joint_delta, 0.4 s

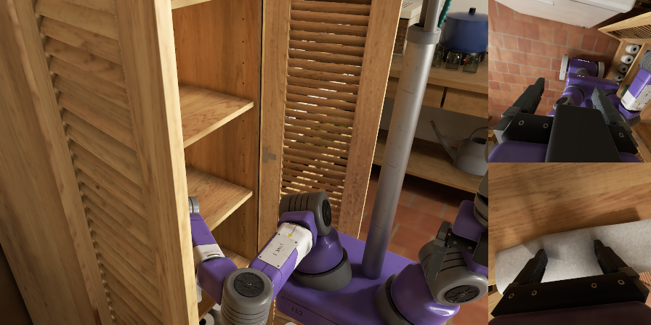R joints -12 93 -116 133 -80 -68 -33, 225 -519 803, -1 -49 -87, -100 2 0, 90. L joints -54 -7 -25 87 -22 109 24, 289 202 1164, 0 0 -100, 0 -100 0, 94. Torso joints 83. Camera 800 161 1610, -71 -48 -51, -56 83 0

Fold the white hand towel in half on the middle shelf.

R529498513463500518535500 L499503501498501501501500
